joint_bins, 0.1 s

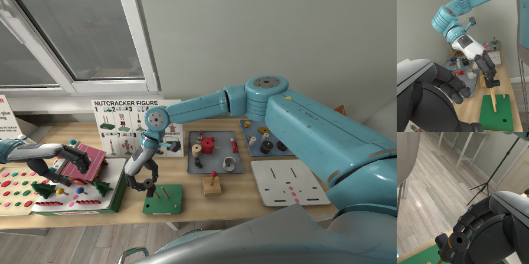R joints 87 9 -101 89 119 -52 -34, 315 91 192, -26 -6 -96, -27 96 1, 22, tips 14 29 124, 24 65 125, 7 66 125. L joints 43 60 -36 86 126 -92 -50, 375 288 247, -41 -35 -84, -27 93 -26, 42, tips 15 -18 124, 24 -75 125, 6 -75 125. Torso joints 420. Base. Head -16 48. Camera 111 -22 625, 64 -18 -74, -28 -96 0

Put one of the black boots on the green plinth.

125 127 127 127 126 129 127 18 128 128 128 128 128 128 128 128 128 128 128 128 128 128 128 128 110 128 128 128 128 128 128 128 128 128 128 128 128 128 128 128
